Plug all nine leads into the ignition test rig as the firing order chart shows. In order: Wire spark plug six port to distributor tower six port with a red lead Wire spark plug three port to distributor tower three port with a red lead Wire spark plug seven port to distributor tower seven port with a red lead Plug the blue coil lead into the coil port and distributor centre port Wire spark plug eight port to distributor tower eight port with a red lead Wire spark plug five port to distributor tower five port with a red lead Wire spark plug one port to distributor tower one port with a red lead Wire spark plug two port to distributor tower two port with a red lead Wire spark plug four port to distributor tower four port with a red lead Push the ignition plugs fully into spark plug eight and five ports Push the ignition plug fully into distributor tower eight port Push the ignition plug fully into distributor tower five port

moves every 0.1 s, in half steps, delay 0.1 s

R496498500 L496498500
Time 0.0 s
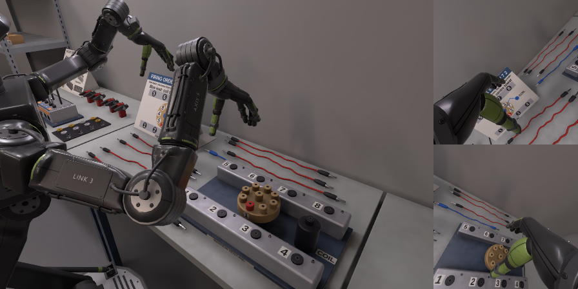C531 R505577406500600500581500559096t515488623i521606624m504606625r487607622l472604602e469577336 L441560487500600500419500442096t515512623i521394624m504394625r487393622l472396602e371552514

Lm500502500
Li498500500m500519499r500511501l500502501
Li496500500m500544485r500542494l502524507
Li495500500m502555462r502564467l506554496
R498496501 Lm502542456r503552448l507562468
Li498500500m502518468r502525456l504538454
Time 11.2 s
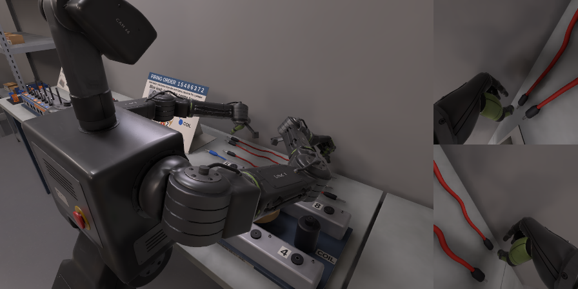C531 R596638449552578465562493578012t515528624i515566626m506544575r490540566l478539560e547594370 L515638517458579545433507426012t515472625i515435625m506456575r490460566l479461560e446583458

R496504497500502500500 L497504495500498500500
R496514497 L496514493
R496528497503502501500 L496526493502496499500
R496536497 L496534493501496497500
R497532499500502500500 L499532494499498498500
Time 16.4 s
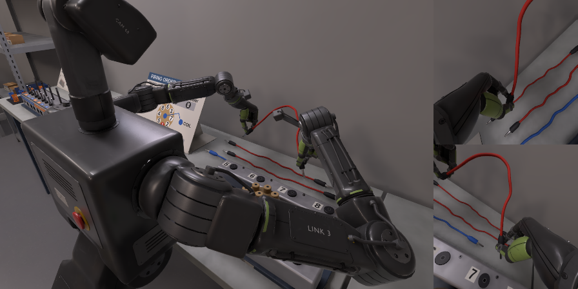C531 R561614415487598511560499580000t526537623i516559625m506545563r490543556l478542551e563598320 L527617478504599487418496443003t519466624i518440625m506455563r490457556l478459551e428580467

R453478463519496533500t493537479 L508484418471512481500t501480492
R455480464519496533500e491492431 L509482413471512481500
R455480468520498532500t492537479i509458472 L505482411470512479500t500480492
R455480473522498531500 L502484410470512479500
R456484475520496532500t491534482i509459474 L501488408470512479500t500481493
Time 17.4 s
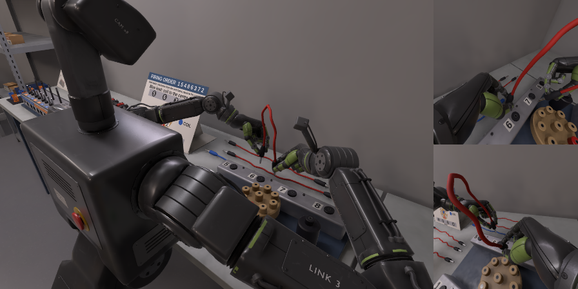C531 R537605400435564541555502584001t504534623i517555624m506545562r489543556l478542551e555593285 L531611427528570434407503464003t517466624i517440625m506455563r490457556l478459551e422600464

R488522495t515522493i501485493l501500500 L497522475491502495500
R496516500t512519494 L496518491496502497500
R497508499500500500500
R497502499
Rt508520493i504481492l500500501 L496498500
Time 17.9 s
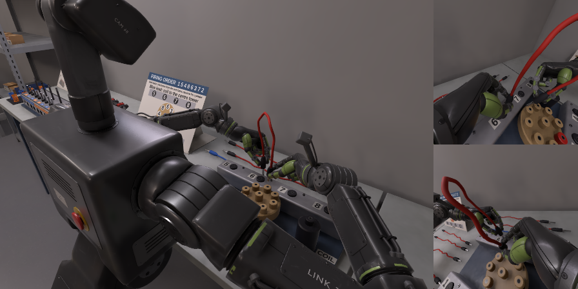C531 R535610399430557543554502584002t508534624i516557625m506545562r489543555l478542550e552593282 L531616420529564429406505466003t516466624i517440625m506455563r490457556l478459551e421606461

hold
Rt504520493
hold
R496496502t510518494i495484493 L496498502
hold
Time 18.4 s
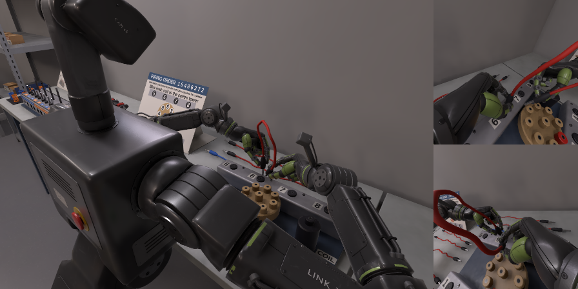C531 R535610399430557543554502584000t505538622i524554625m506545562r489543555l478542551e552593282 L531616420529564429406505466003t516466624i517440625m506455563r490457556l478459551e421606461

hold
R496498500
hold
Rt508520493i502481491
hold
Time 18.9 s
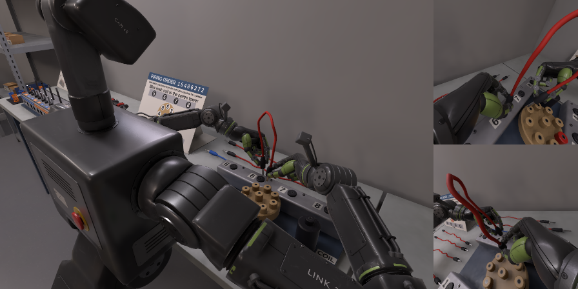C531 R534610399430557543554502584002t508534623i517557625m506545562r489543555l478542551e553593282 L531616421529564429406505466003t516466624i517440625m506455563r490457556l478459551e421606461

Rt505520493
hold
hold
hold
Rt506520493
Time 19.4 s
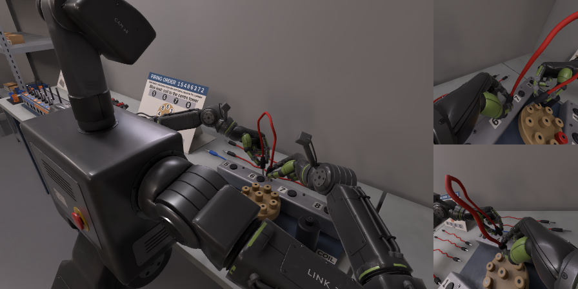C531 R534610399430557543554502584002t506534623i516557625m506545562r489543555l478542551e553593282 L531616421529564429406505466003t516466624i517440625m506455563r490457556l478459551e421606461

hold
Rt505520493
hold
hold
hold
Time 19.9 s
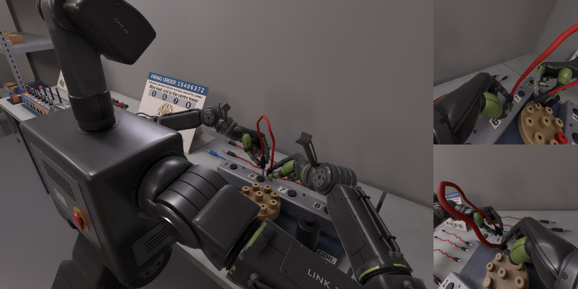C531 R534610399430557543554502584000t503535622i517556624m506545562r489543555l478542551e553593282 L531616421529564429406505466003t516466624i517440625m506455563r490457556l478459551e421606461

hold
hold
hold
hold
R497498499497500499500 L496498500
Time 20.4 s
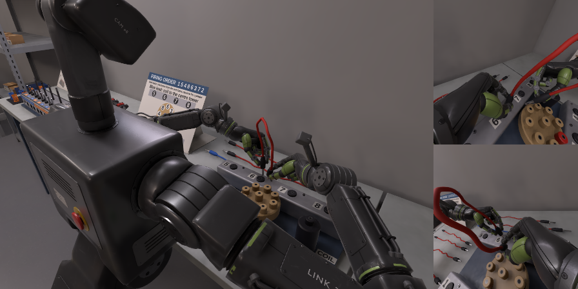C531 R534610399430557543554502584000t502536622i517555624m506545562r489543555l478542551e553593282 L531616421529564429406505466003t516466624i517440625m506455563r490457556l478459551e421606461

R497496499495500498500 L494500501
R496496500490498498500 L495500503501500502500
R496494500487498497500 L496500502
R498494501485500496500 L498500501502500504500
R497494499483500497500 L496502502
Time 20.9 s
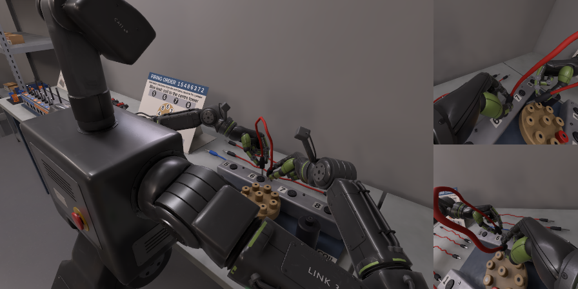C531 R534609399431562538553508584000t502536622i517555624m506545562r489543555l478542551e554594285 L530616421528565429406504466003t516466624i517440625m506455563r490457556l478459551e421606461

R496494500483500497500 L496502502503500501500
R496494500482500495500 L496502500504500503500
R496494500484500495500 L496500500
R497494499485500496500t509518494i503484493 L496500500503500501500
R498494501483500497500 L496502500
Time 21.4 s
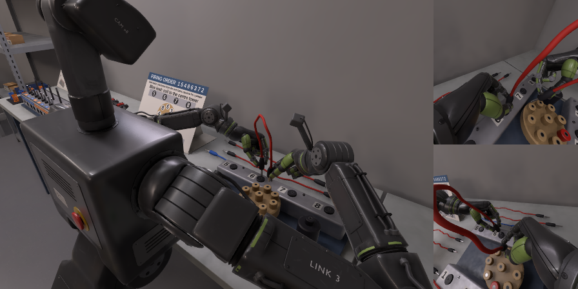C531 R534609399433568529554518582000t502536622i517555624m506545562r489543555l478542551e557594291 L530617421527567431406502466003t516466624i517440625m506455563r490457556l478459551e421605461

R498494501485500496500i501485494 L498500501502500504500
R498496501489500496500t515516495i498486493 L498500501
R497496499492500497500
hold
hold
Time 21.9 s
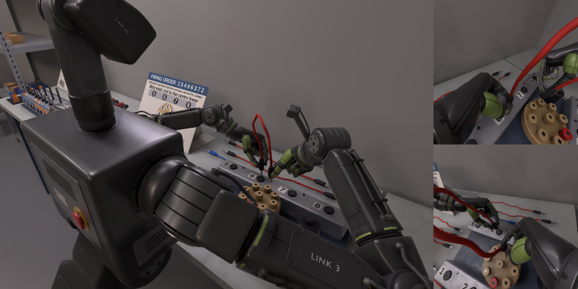C531 R535608398435573520555527579000t502536621i517555624m506545562r489543555l478542551e559595298 L530618422525568431406501466003t516466624i517440625m506455563r490457556l478459551e421605462

hold
Rt508520494
hold
hold
Rt505521493
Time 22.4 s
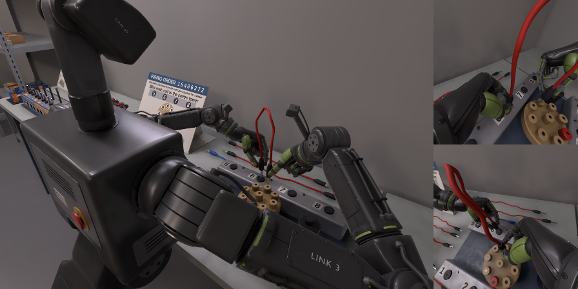C531 R534608398435573520555527579002t507533623i516555624m506545562r489543555l478542551e559595298 L530618422525568431406501466003t516466624i517440625m506455563r490457556l478459551e421605462

hold
hold
Rt511519494i503484494
Rt509513495i502489495m500500501
Rt507492504i498511505m500499503r500499503l501499502
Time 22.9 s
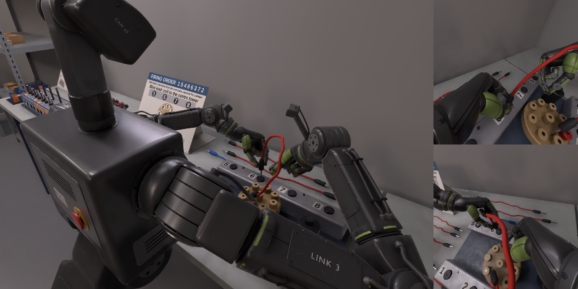C531 R534608398435573520555527579000t508544620i518547621m506545562r489543555l478542551e559595298 L530618422525568431406501466003t516466624i517440625m506455563r490457556l478459551e421605462

Rt506496504i498507505m500499512r501497511l501497509
Rt506498503m500499511
Rt503503501i500496500
Rt502510497i502488496m500500502r500500501
Rt503526488i505472486m500500498r500500497l501501498
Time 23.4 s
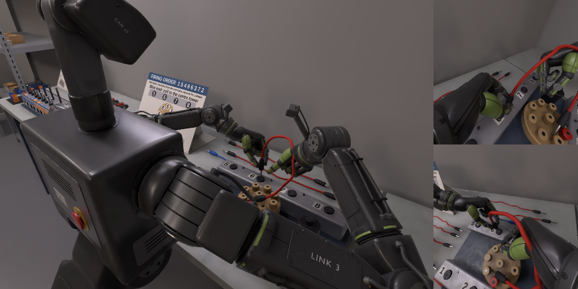C531 R534608398435573520555527579000t515540625i517553626m506544574r490540566l478539560e559595298 L530618422525568432406501466003t516466624i517440625m506455563r490457556l478459551e421605462

Rt506540476i509459473m500500497
Rt507542473i509458470m500500497r500500497l501500497
Rm500500497r500500497l500500498
Rt510538475m500500497l500500498
Rt511526482i505478482m500500497r500500497l500500498
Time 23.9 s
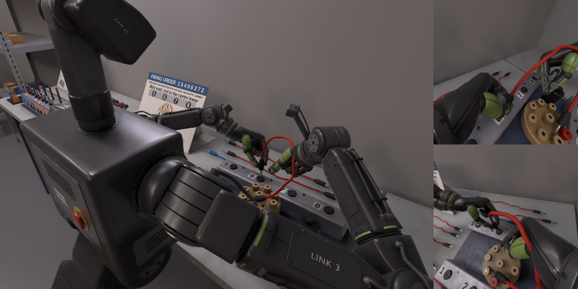C531 R534608398435573520555527579000t509555618i520534618m506544570r490540562l479539556e559595298 L530618422525568432406501466003t516466624i517440625m506455563r490457556l478459551e421605462

Rt511523485i504483486m500500497r500500497l501501498
Rt511522486i503488489m500500497l500501498
Rt510517491i501495496m500500498r500501498l500501498
Rt509519488i502491492r499501498l500500498
Rm500499498l500501498
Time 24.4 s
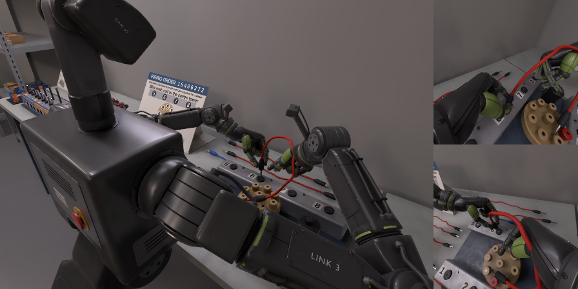C531 R534608398435573520555527579000t511561615i522524611m506549568r491541558l479541553e559595298 L530618422525568431406501466003t516466624i517440625m506455563r490457556l478459551e421605462

Rm500499498r499501498
Rt507517489m500499499l500501499
Rr500502499
Rt507516490
Lt502482493i503520491
hold
Rm500498499
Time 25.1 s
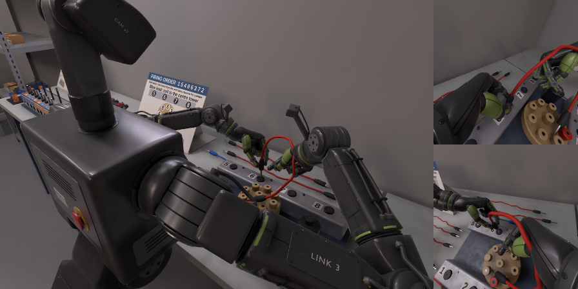C531 R534608398435573520555527579000t512563614i522524611m506551569r490543556l478542551e559595298 L530618422525568432406501466003t516466624i518441625m506455563r490457556l478459551e421605462

Ri502490492
hold
hold
Ri503487488
Lt504480493i500518492
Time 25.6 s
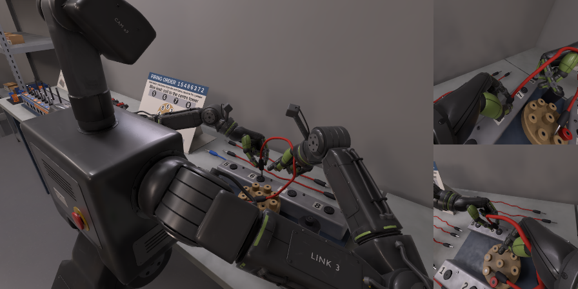C531 R534608398435573520555527579000t511564613i521526613m506551569r490543556l478542551e559595298 L530618422525568432406501466003t515466624i519442625m506455563r490457556l478459551e421605462

hold
Ri502490491
hold
hold
hold
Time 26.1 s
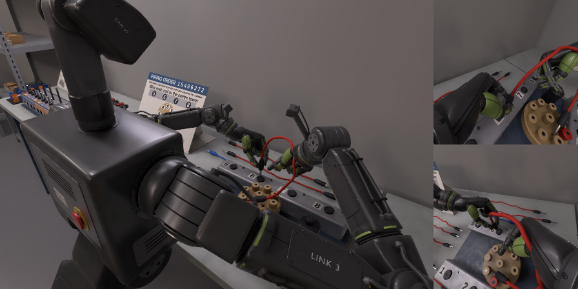C531 R534608398435573520555527579000t512564613i522524611m506551569r490543556l478542551e559595298 L530618422525568432406501466003t516467624i516441625m506455563r490457556l478459551e421605462

L497500499
L497502499
L496504497
L496508497
L497514499
L497514499
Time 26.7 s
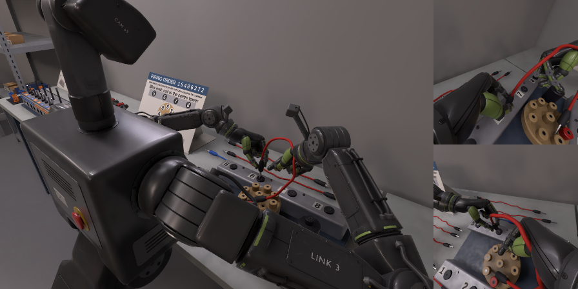C531 R534608398435573520555527579000t512564613i522524611m506551569r490543556l478542551e559595298 L530620421525568431406501466003t516467624i516441625m506455563r490457556l478459551e421606461

L496512500
L496506500
Lt501480493
Lt501476490i504522490
Lt502471488i505526488
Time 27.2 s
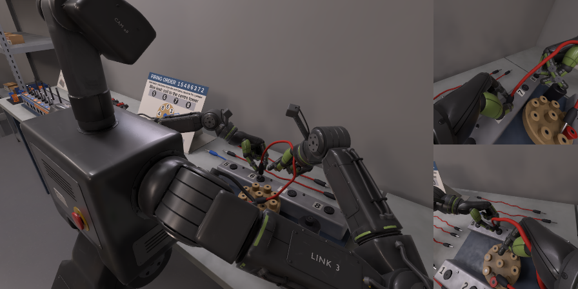C531 R534608398435573520555527579000t512564613i522524611m506551569r490543556l478542551e559595298 L530622421526568432406501466003t516466624i516441625m506455563r490457556l478459551e421607461

Lt503466484i506531483
L497502499t504462481i506536479
L497506499t505459477i508539475
L499514498501500502500
L498520496499500503500
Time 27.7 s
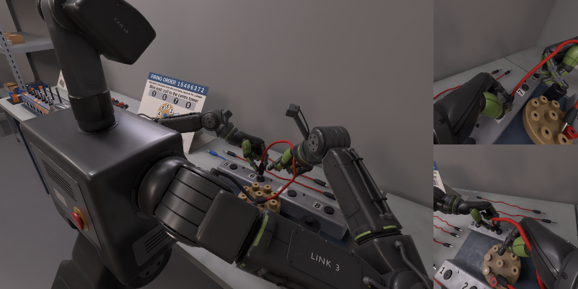C531 R534608398435573520555527579000t512564613i522524611m506551569r490543556l478542551e559595298 L530623421526568431406501466002t516465624i516442624m506455563r490457556l478459551e421607461

L498524496499500503500t505461478
L498532496
L499536494
L499538494t503460477i508537477
L498536492
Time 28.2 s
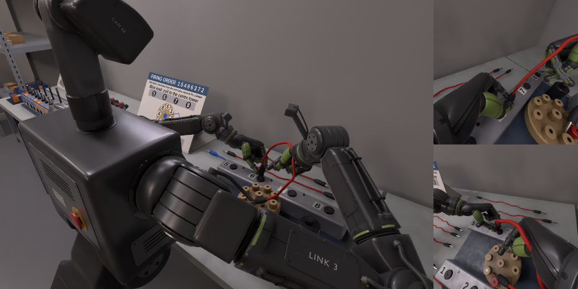C531 R534608399435573520554527579000t512564613i522524611m506551569r490543556l478542551e559595298 L530625422526568431406501466001t520464624i516443624m506455563r490457556l478459551e421608460

L500530491
L501518488
L501508488
L501502488
L501498488
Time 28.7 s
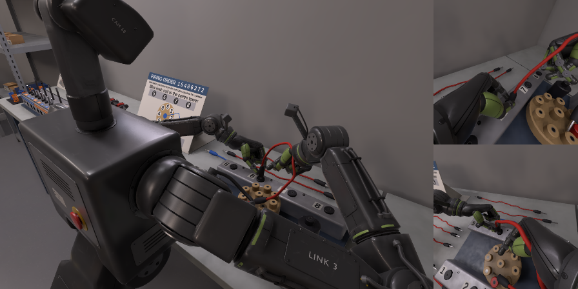C531 R534608399435573520555527579000t512564613i522524611m506551569r490543556l478542551e559595298 L530627422526568431406501466000t523464623i516444623m506455563r490457556l478459551e420609460

Ri502491492 L501496488
hold
hold
hold
R501500497t508514491i502492493m500499500
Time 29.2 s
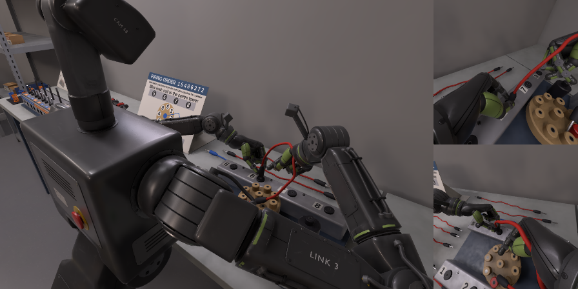C531 R534608399435573520555527579000t512564613i522524611m506551569r490543556l478542551e559595298 L530626422525569432406500465000t522463623i516444623m506455563r490457556l478459551e420608460

R502502499t505501499i499505503m501497501r500499502l500499501
R503504501t500479508i495530513m501495504r500498506l501499503
R504506500t502462511i494545514m500495503r500499506l501498505
R506508499t503459510i494541513r500499504l500499504
R507508501t506461505i496531506m500497502r500500502
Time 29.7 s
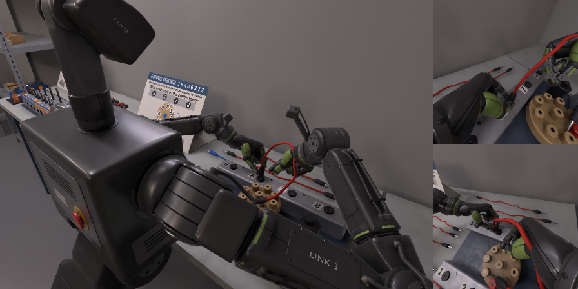C531 R535610399435573520554527579003t511535623i517559624m506546573r490541562l479540556e559596298 L530626422525569432406500465000t521463623i516444623m506455563r490457556l478459551e420608460

R508508503t507472501r500500502l500500502
R511506504t505482499r500500502
R517500503t504490499r500500502 Lt501462477
R524494504t502498499r500500502l500500502
R530490503t500503500
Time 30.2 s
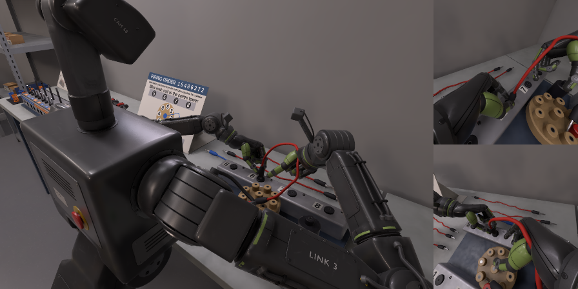C531 R539611400435573520554527579036t518507624i515572625m506544574r490541564l478540558e559596299 L530626422525569432406500465000t521463623i516444623m506455563r490457556l478459551e420608460

R537486502t499506500r500499501
R538484501t499507500r500499501l501499501
R538482501t499508500
R540478500t499508500
R542472499t499507500
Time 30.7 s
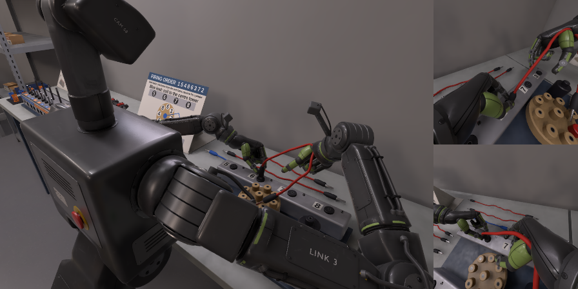C531 R549608402435573519554527579027t516516623i515572625m506544574r490540566l479539560e560596301 L530626422525569432406500465000t522463623i516444623m506455563r490457556l478459551e420608460

R546462498t499506500
R550454493t500505500
R546456489t500502501
R536466496t500499501 Lt502463478
R526474498t500498501
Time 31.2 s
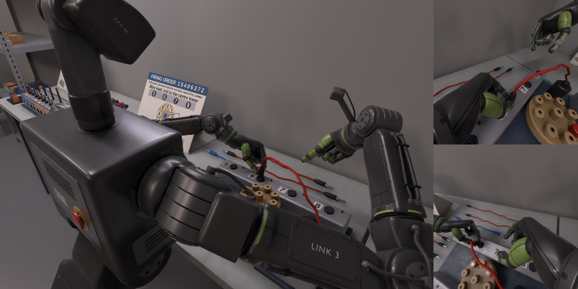C531 R560599402435573520555527579019t515524624i515572625m506544574r490540566l479539560e562593306 L529626422525569432406500465000t521463623i516444624m506455563r490457556l478459551e420608460

R517482498t500498500
hold
R501496497
hold
hold
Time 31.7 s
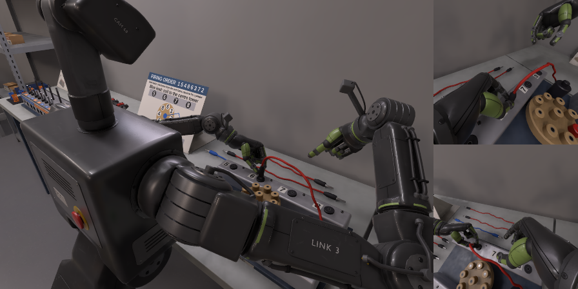C531 R563596402435573520554527579022t515521624i515572625m506544574r490540566l479539560e563592308 L529626422525569432406500466000t521463623i516444624m506455563r490457556l478459551e420608460

hold
hold
R502500495
hold
hold
Lt503463478
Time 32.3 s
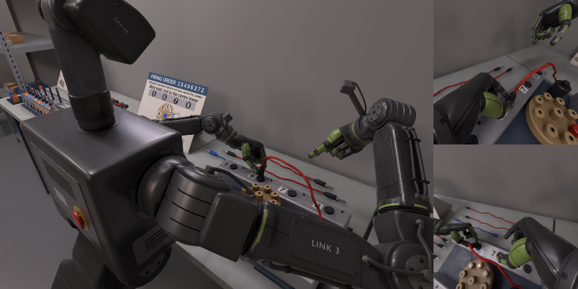C531 R564596401435573520555527579022t515521624i515572625m506544574r490540566l479539560e563592308 L529626422525569432406500466000t521463623i516444624m506455563r490457556l478459551e420608460

hold
R501498497 Lt502471486i506528485
R505500487499500498500 Lt501489496i502510496
R511502472498500496500 Lt500501500i500499500
R522506454496502493500 Lt500503499i500497500
R531508440495502489500 Lt500504499i500495500
R534508430494502487500 Lt497510500i499488501m500501505r500502504l500500503
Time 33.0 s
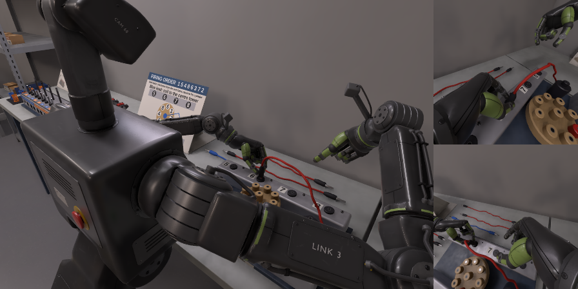C531 R567597396437575519556527578022t515521624i515572625m506544574r490540566l479539560e562590303 L530626422525569432406500466003t521466623i516442624m506455563r490457556l478459551e420608460

R536510424494502487500 Lt495511501i499487501m500501504r500501503l500501503
R534510425491502487500 Lt495508501i499491501m500501508r500502507l501502506
R530512429491502487500 Lt497502501i500499501m500500506r500500504l500501503
R521520438493502486500 Lm500500506r500500504l500500503
R515528444494502487500 Lt499498500i500503500m500500502r500500502l500500502
